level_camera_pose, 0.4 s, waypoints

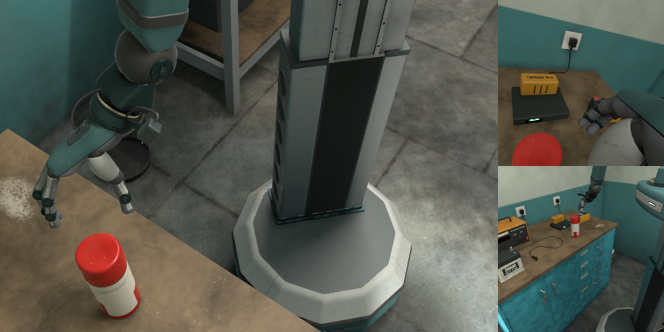R -221 645 400, 7 93 -36, -98 0 -19, 83, tips 15 -2 125, 21 96 125, 4 96 125. Camera 861, 0 80 59, 100 0 0
R445661350507593464402500481083t500500500i500500500m500500500

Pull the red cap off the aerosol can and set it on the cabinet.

R446681341509593464403500476083t500499500
